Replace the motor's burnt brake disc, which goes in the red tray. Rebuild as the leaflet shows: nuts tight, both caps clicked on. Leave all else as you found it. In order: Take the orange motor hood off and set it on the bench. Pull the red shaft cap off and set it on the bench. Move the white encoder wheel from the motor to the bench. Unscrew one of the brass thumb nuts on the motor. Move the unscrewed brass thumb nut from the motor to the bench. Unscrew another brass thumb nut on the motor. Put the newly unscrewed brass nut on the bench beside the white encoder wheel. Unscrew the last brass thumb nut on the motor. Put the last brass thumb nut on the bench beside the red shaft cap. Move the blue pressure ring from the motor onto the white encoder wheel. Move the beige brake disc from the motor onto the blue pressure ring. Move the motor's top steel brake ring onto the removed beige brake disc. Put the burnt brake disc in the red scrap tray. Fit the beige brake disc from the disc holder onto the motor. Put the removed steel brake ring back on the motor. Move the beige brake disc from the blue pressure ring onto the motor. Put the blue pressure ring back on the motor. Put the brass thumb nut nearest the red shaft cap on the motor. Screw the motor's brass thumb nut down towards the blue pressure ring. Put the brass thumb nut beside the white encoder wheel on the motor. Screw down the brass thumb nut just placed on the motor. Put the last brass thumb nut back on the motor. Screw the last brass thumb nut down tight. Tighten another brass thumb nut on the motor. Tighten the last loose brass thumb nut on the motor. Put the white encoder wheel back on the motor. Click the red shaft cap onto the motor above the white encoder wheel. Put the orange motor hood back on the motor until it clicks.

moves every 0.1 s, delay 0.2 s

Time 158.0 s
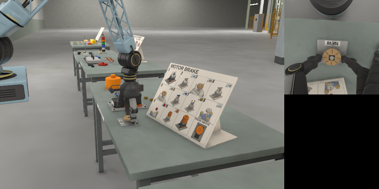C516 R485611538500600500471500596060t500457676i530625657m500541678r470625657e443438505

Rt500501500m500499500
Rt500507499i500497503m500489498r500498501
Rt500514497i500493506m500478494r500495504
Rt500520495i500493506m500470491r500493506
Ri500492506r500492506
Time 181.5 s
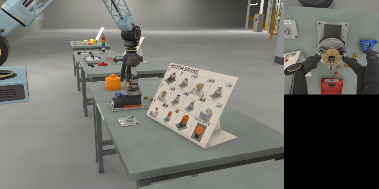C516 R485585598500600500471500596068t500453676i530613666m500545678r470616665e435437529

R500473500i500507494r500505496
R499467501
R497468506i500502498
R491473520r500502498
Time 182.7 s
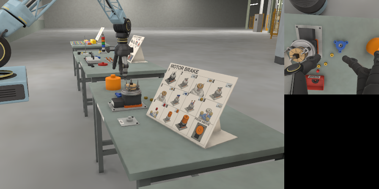C516 R470578632499600499471501596068t500453676i530624657m500544678r470624657e429440546

R494555515
R497542507
R499527502
R501513499
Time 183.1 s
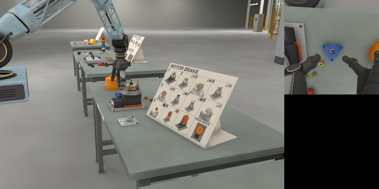C516 R466601642499600499471501596068t500453676i530624657m500544678r470624657e433455560

R500504499
hold
hold
R499506499
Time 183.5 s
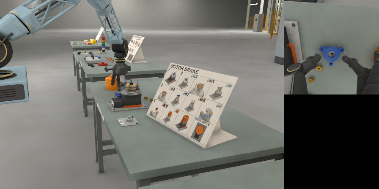C516 R467606642500600500471500596068t500453676i530624657m500544678r470624657e434459563

R499512498
R499515499
R500511500
R500506500
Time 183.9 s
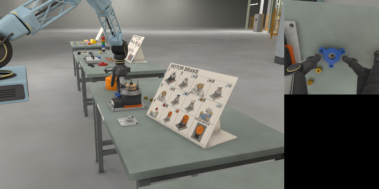C516 R466610642500600500471500596068t500453676i530624657m500544678r470624657e434460564

hold
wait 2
Rt500504500m500497500
Rt500505500m500495500
Rt500505500m500495500
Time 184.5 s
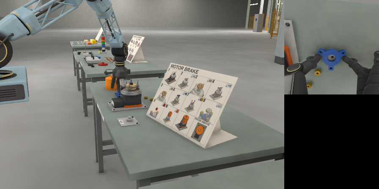C516 R466612642500600500471500596068t500453676i530624657m500544678r470624657e435462565

Rt500505500m500495500
Rt500505500m500495500
Rt500505500m500495500
Rt500501500m500499500
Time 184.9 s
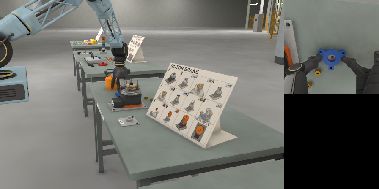C516 R466612642500600500471500596057t500459676i530624657m500539678r470624657e435462565

Rt500507498i500497503m500488497r500497503
Rt500514497i500494505m500477494r500493506
Rt500520495i500493506m500470491
R500500500i500492506r500492506
R500498500t500521495i500492506m500470491r500492506
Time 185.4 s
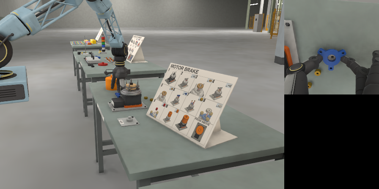C516 R466612642500600500471500596052t500461676i530621660m500536678r470620661e435462565

R500489499i500492506r500492506
R500481499i500492505r500492505
R500484500i500492505r500492505
R500493501i500492505r500492505
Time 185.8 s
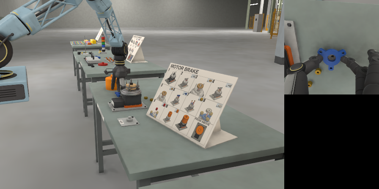C516 R466609642500600500471500596051t500461676i530611667m500536678r470611668e435461564

Ri500492505r500492505
Ri500492504r500494503
R499497499
R500487498i500496502
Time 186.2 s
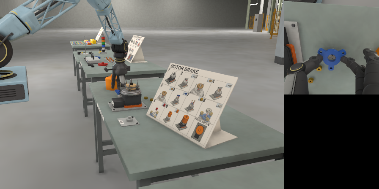C516 R466607642500600500471500596051t500462676i530602673m500536678r470602674e434459563

R500473497i500496502r500497501
R503455493
R505445488r500496501
R510442478
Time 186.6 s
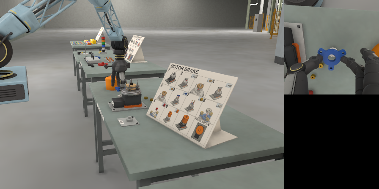C516 R466599641500600500471500596051t500462676i530596676m500536678r470598675e433456561

R514446469e495468463
R519454460
R521463452
R524473446
